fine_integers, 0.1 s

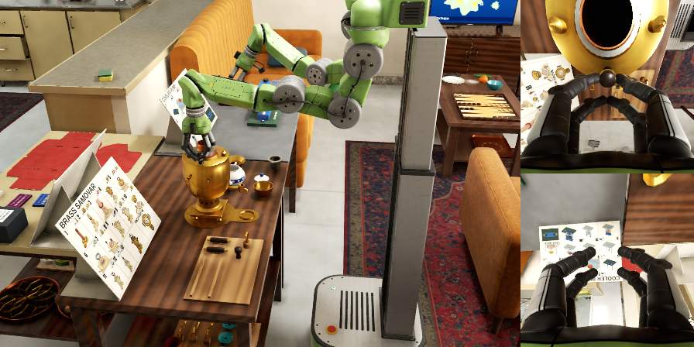R 631 -421 329, 52 -2 -85, 4 100 0, 30, tips 18 -23 147, 18 23 146, -18 23 147, -18 -23 146. L 626 189 290, 0 1 -100, -100 1 0, 19, tips 18 18 147, 18 -17 147, -18 -7 142, -18 6 142. Base. Camera 162 1730 1111, 14 -86 -49, -99 -15 -2
63063,-42090,32936,580,25932,-147,3025,1836,-2333,14660,1842,2292,14625,-1842,2321,14686,-1842,-2328,14626,62560,18943,28969,-22025,22351,94,1893,1808,1774,14664,1842,-1719,14663,-1842,-686,14233,-1842,628,14225,0,0,0

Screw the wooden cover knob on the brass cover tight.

63048,-42108,32937,580,25934,-142,3033,1835,-2340,14658,1842,2302,14619,-1842,2299,14682,-1842,-2321,14619,63352,18787,28998,-16292,26775,41,428,1794,667,14254,1842,-127,14023,-1842,-328,14058,-1842,285,14063,-12,0,0
